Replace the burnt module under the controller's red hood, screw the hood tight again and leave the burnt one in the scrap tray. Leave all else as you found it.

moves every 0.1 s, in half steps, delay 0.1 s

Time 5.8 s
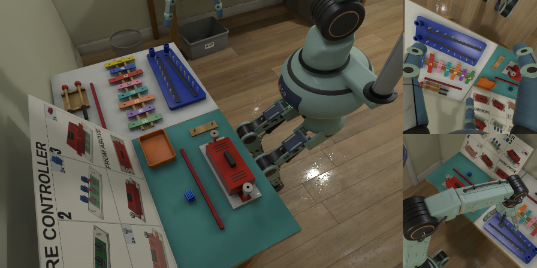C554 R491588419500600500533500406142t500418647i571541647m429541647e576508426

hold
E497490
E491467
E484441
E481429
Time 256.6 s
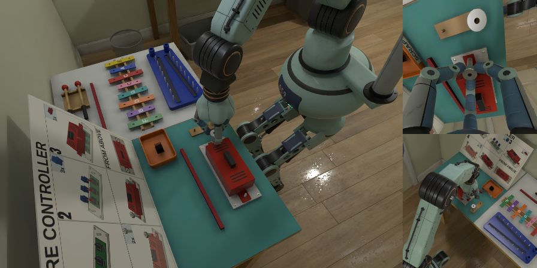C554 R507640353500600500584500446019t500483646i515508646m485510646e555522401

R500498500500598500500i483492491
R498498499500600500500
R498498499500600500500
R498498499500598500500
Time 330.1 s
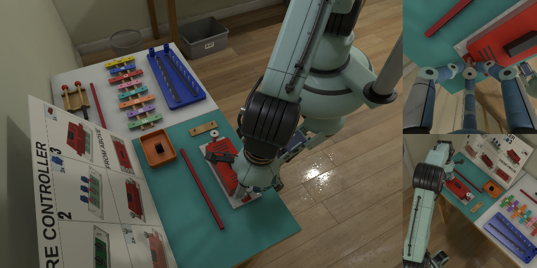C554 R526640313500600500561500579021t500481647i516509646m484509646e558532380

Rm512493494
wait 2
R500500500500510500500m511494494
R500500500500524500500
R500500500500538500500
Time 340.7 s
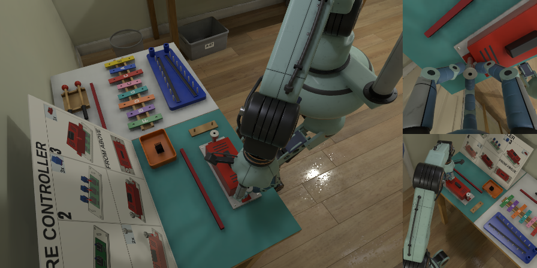C554 R526640313500600500561500579019t500483646i516509646m485509646e558532380

hold
hold
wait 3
R499500502500512500500
R499500502500526500500
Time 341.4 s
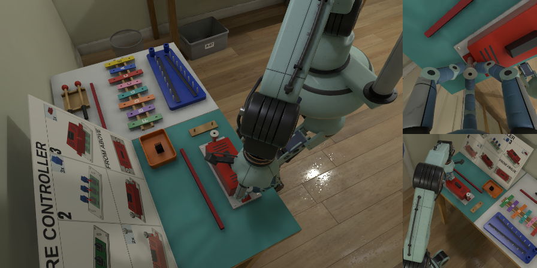C554 R526640313500600500562500579019t500483646i516509646m486509646e558532380

R499500502502540501500
R500500500502552501500t500514494i485493493m514492492
R500498500500566500500t500515492i483492491m516491490
R499498502500578500500t500516492i482491490m517490490
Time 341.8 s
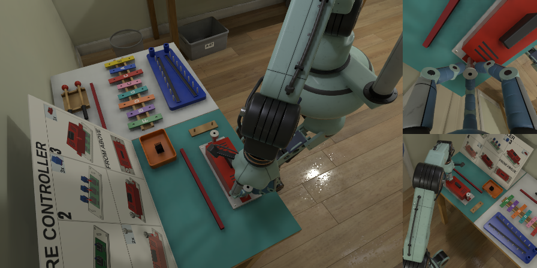C554 R526640313500600500584500554019t500483646i516509646m486509646e558532380

R501500503500588500500t500516492i481490489m518489489
R502500501500594500500
R502498501500596500500
R502500501500596500500
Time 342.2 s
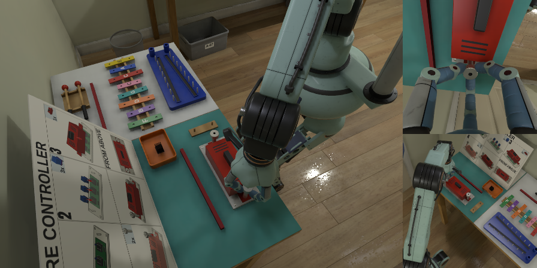C554 R526640313500600500600500499018t500483646i516509646m486509646e558532380

R502500501500596500500
R502500501500598500500
R502500501501598498500
R503498499501590498500t500516492i481491489
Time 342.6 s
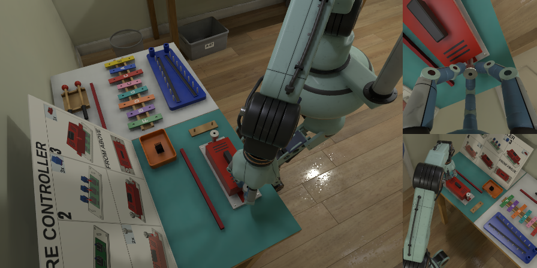C554 R526640313499600500573501432018t500483646i516509646m486510646e558532380

R503498499500554500500
R503498499498520499500
hold
R503498499500500500500
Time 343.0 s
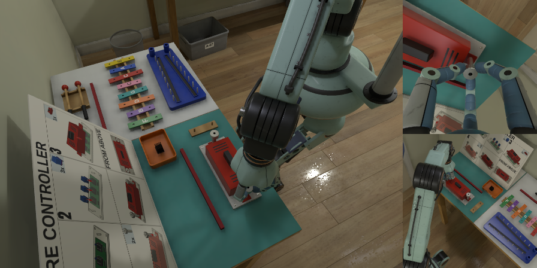C554 R526640313500600500538500407018t500483646i516509646m486510646e558532380

hold
Ri480492489m517488489
R503498499500500500500
R503498499500512500500
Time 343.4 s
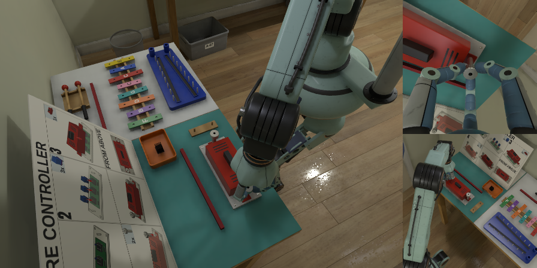C554 R526640313500600500537500407018t500483646i515510646m486509646e558532380

R503498499498524499500
R503498499498528499500
R503498499500530500500
R503498499500530500500
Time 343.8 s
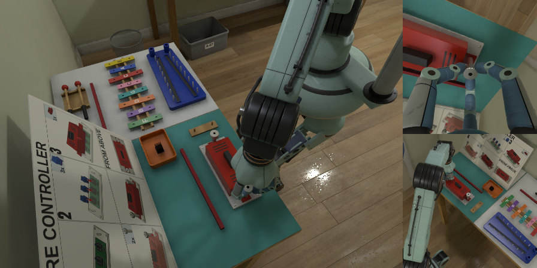C554 R526640313500600500520500402018t500483646i515510646m486509646e558532380

R503498499500528500500
R503498499500518500500
hold
hold
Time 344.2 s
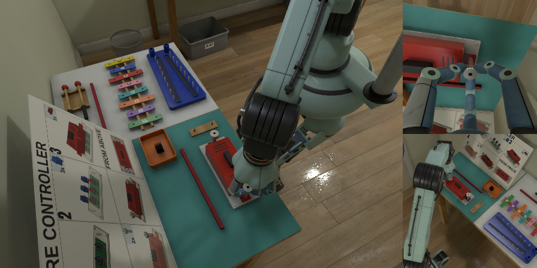C554 R526640313500600501504501400018t500484646i515510646m486509646e558532380

R503498499498512499500
R501498498498524499500
R502498496500530500500
R503498497500530500500
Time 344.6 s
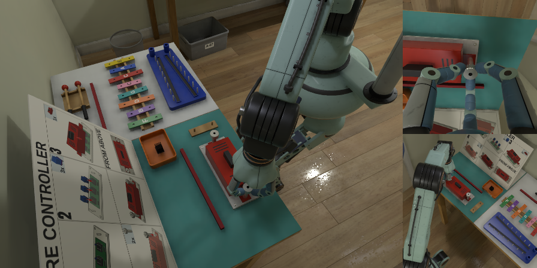C554 R526640313500600500494500400018t500484646i515510646m486510646e558532380

R503498499500530500500
R501498498500528500500i481493490
R501498498498518499500
hold
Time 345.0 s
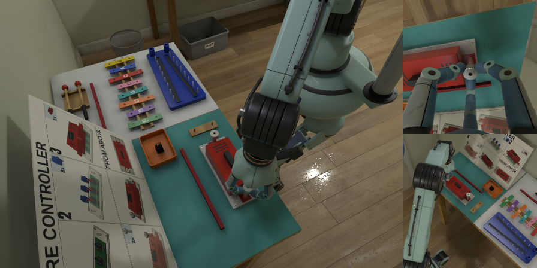C554 R526640313500600501472501404018t500484646i516509646m486510646e558532380

hold
R501498498500506500500
R501498498500512500500i479494489m516486489
R502498496500514500500
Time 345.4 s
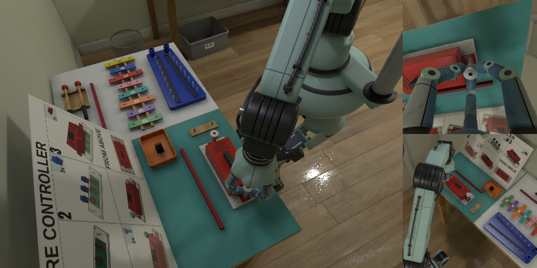C554 R526640313500600500467500406018t500484646i516509646m487511646e558532380

R502498496499516502500
R501498498499516502500
R501498498500514500500t500517491i480495490
hold
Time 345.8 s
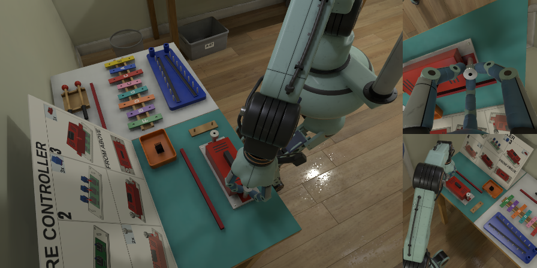C554 R526640313500600500456500410018t500484646i515509646m486510646e558532380

R501498498498504499500
hold
R501498498500500500500
hold
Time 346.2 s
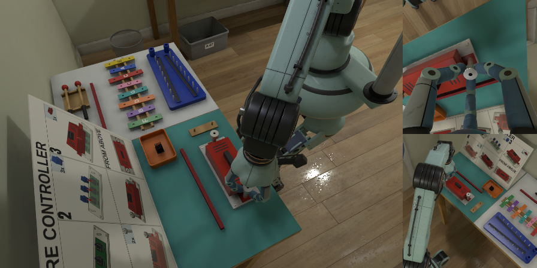C554 R526640313500600500453500412018t500484646i515510646m486510646e558532380

hold
R499498497500506500500
R499500497500512500500
R501500498499514502500
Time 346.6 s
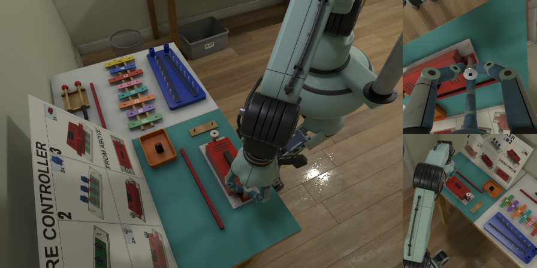C554 R526640313500600501451501413018t500484646i515510646m486510646e558532379

R501498498499516502500
R501498498498516499500
R501500498498514499500i479495490m516485489
R501500498500510500500
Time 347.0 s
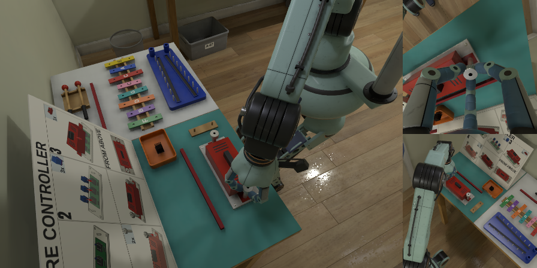C554 R526640313500600500441500419018t500484646i515510646m486510646e558532380

hold
hold
R501500498500512500500
R501500498500526500500
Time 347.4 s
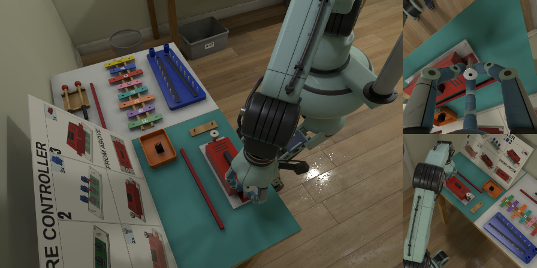C554 R526640313500600500439500421018t500484646i515510646m486510646e558532380

R501500498500530500500
R501500498500532500500
R501500498500532500500
R501498498498528499500
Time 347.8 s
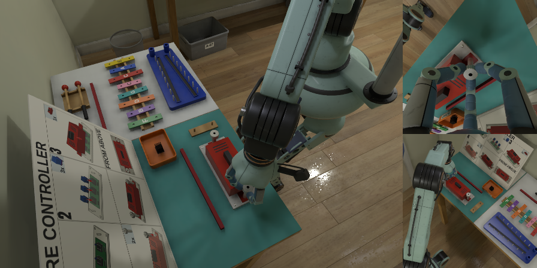C554 R526640313500600501422500438018t500484646i515510646m486511646e558532380

R501498498498518499500i479496490m515485490
R499500497500508500500
Rm515483489
hold
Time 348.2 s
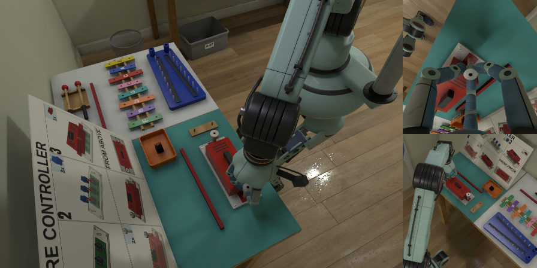C554 R526640313500600500416500446018t500484646i515510646m486511646e558532380

R500498500500502500500
R500498500500512500500
R499500497500526500500i478497489
R499498497500532500500
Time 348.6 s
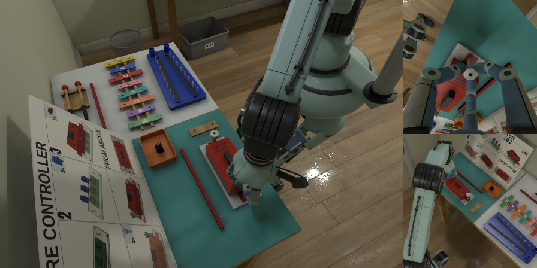C554 R526640313500600500411500454018t500484646i515510646m486511646e558532380

R498498499500532500500
R499498497499532502500
R499498497499530502500
R499498497500518500500m514482489
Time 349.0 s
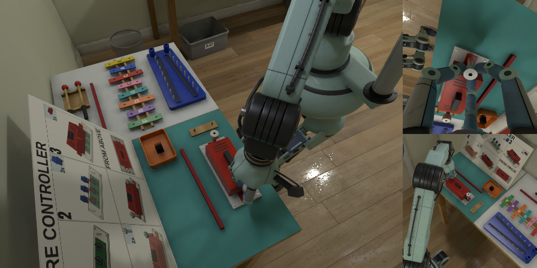C554 R526640313500600500404500473019t500484646i515510646m486512646e558532380

R498500499500508500500
R500500500i484493491m514480488
Ri487490492
hold
R500498500498508499500
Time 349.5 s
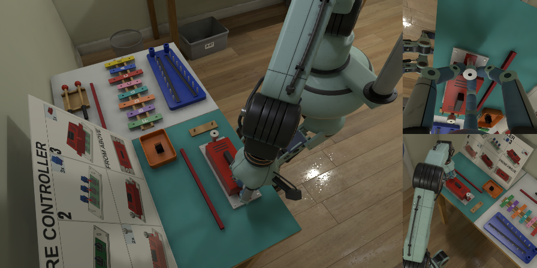C554 R526640313500600500402500478019t500483646i510514645m486512646e558532380

R500498500498514499500i487489492
R500500500500516500500
R502500501502516501500
R502500501500516500500i487490492m513479488
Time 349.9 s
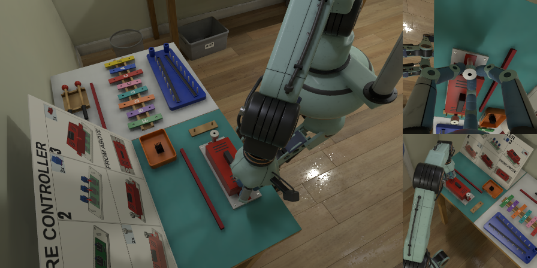C554 R526640313500600500401500487018t500483646i511513645m487512646e558532380

R502500501500516500500
R502500501500510500500t500518490i487491493m512479489
R502500501
hold
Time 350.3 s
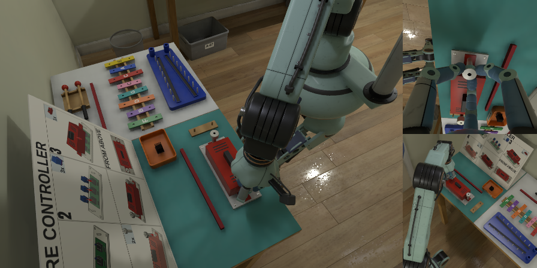C554 R526640313500600500400500495018t500483646i512512645m487512646e558532380

hold
Rt500510496i494495497m508491496
R502498501t500500501i499500500m501500500
Rt500498500i502501500m498501500
Rt500496500i503502500m496501500
Rt500496499i503502499m495500499
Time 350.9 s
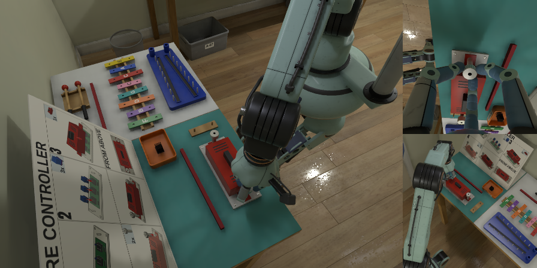C554 R526640313500600500400500496024t500480647i515513646m486515646e558532380

hold
Rt500498500i502500500m497500500
Ri503499501m497499501
Rt500499500i504498501
Rt500499500m498498501
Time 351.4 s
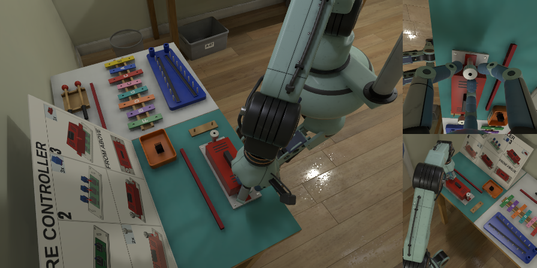C554 R526640313500600500400500496029t500477646i518513646m481514646e559532380

Rt500499500
Rm499499500
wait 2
Rt500504500i497498500m504497500
hold
Rt500504500m504497500
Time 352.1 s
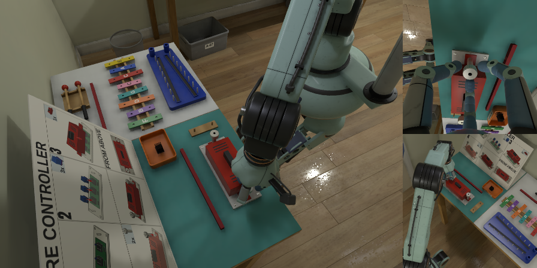C554 R526640313500600500400500496028t500478646i519512646m481511647e558532380

Rt500504500i497498500m505497499
Rt500504500i497498500m505497499
Rt500504500i497498500m501500499
R500500500t500503499i497498499m505498498
Rt500509495i489493494m513493493
Rt500512494i485491492m517490491
hold
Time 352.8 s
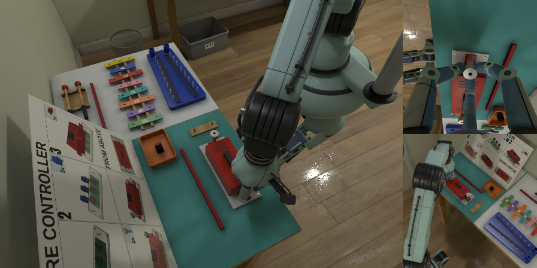C554 R526640313500600500400500496019t500483646i516509646m484509646e559532380

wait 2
R500500500500506500500
R500500500500514500500
R500500500500516500500
R498500499500516500500
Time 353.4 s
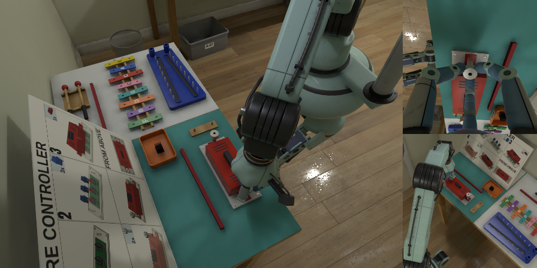C554 R526640313500600500400500502019t500483646i516508646m485509646e558532380

R498498499500516500500
R498498499500514500500t500512494i484494491m515489491
R498500499500508500500t500514493i481494490m516488490
Rt500515492i479493488m517486488
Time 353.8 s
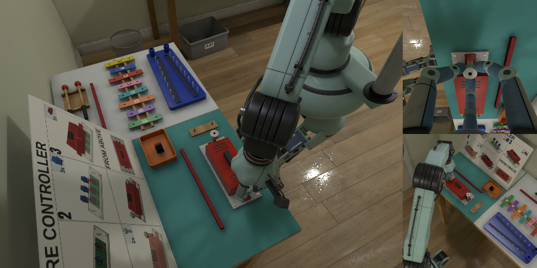C554 R526640313500600500401500513018t500483646i516507646m486510646e558532380

Rt500516492i478493488m518485488
hold
R498498499500502500500
R501498498500508500500
R501498498500512500500
R500500500500514500500
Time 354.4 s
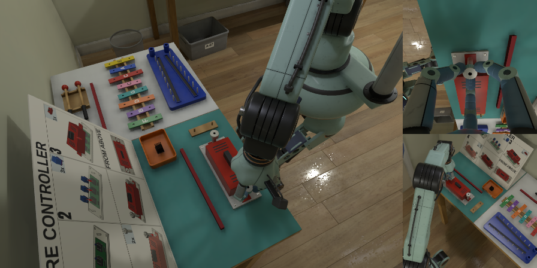C554 R526640313500600500401500517018t500483646i516507646m486510646e558532380

R498500499499516502500i477494488m517483488
R498498499499518502500
R499498497500516500500
Ri476496488m516482488
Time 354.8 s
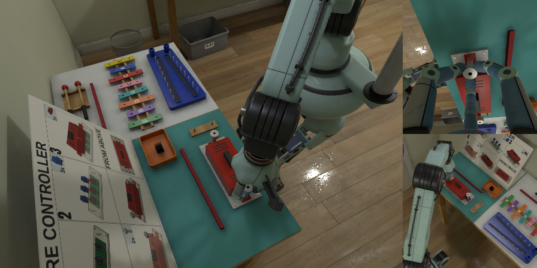C554 R526640313500600500403500526018t500483646i517506646m487510646e559532380

R498500499500504500500
Ri476498488m516480487
hold
Rt500512494i484495492m514488491
Rt500504498i494499497m504494497
Rt500499500i501500500m499500500
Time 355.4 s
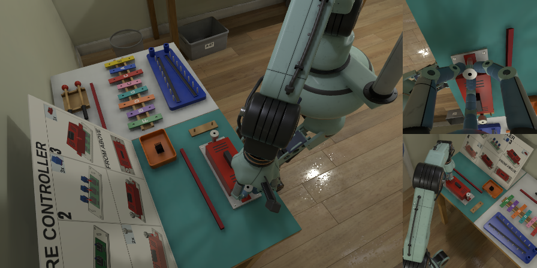C554 R526640313500600500405500530018t500483646i516506646m486511646e558532380

Rt500497500i502502500m497501500
R500500500t500496500i504503500m496502500
Rt500491500i508508500m490504500
Ri506507501m491503500
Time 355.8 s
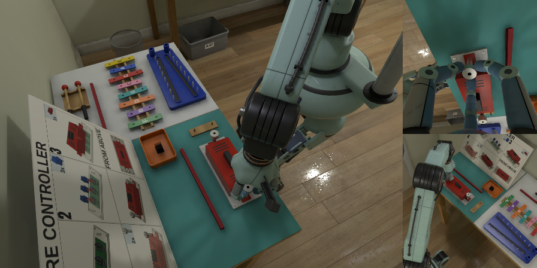C554 R526640313500600500405500530026t500478646i519508646m483513646e558532380

Rt500495500m494501500
hold
hold
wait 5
R500496500
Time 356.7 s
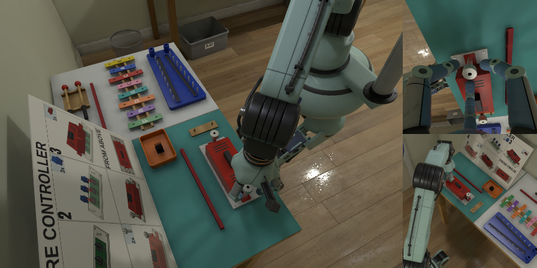C554 R526640313500600500405500530040t500472646i524514647m476514647e558532380

R500492500
R502484501
R502476501
R500468500
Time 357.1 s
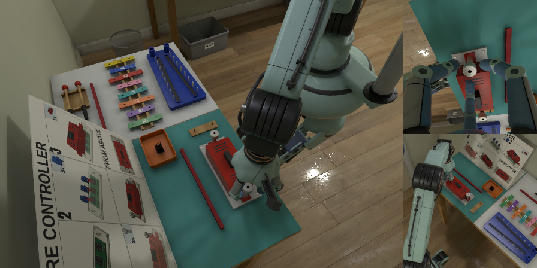C554 R526637313500600500405500530040t500472646i524514647m476514647e559531380

R500466500
R500476500
hold
hold
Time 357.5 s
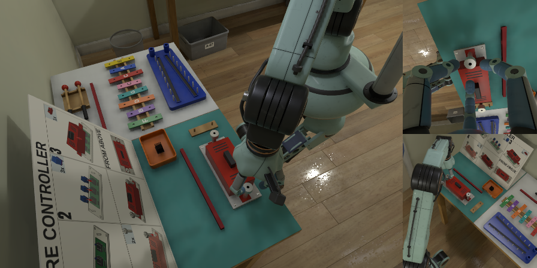C554 R526631313500600500405500530040t500472646i524514647m476514647e560529382

hold
R500498500t500488500i510506500m490506500
R500492500t500476500i521512500m479512500
R501486503500498500500t500466500i530517500m470517500
R500480504t500462500i534520500m466519500
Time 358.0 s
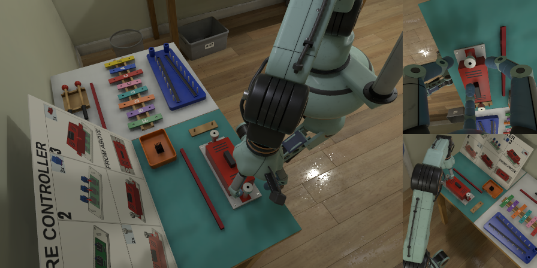C554 R526630313500600500405500530081t500450647i541524647m459524647e560529383

R497472512500494500500t500470500i530517499m470517499
R490466522500492500500t500483500i519511499
R487464534500490500500t500490499
R485460544500490500500
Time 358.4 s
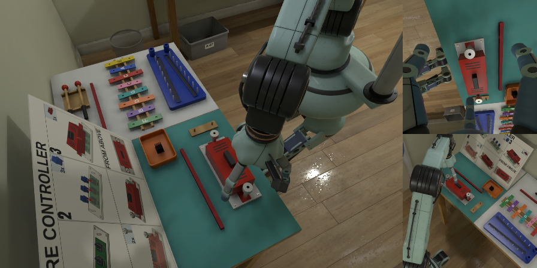C554 R525624316500600500403500525142t500421647i570540647m430541647e561526386

R484458554500490500500t500498499
R483456562500490500500
R480452570501488498500t500501500
R477452575503488499500
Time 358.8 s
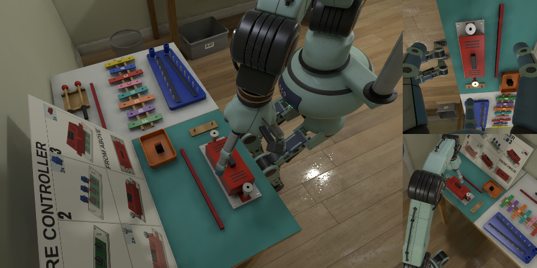C554 R521614329500600499402500518142t500418646i571541647m429541646e563520396

R476456577502488501500
R477458580502488501500
R478458584502488501500
R478460584500488500500
